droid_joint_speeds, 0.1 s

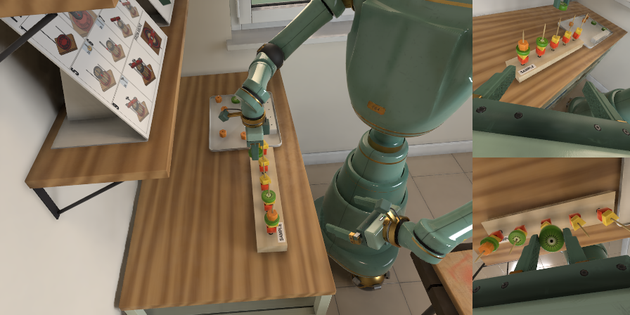R joints 51 22 -47 84 96 -132 128, 502 -168 970, -1 0 -100, -61 -79 1, 38. L joints 32 33 -28 76 128 -89 -55, 487 162 972, 5 -89 -45, -100 -5 0, 110. Torso joints 430. Camera 986 400 1719, -41 -56 -72, -77 64 -6

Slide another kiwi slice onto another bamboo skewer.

[0.07, -0.14, -0.03, -0.18, -0.08, 0.05, -0.05, 0.66, 0.00, 0.00, 0.00, 0.01, 0.00, 0.00, 0.00, 0.00, 0.000]
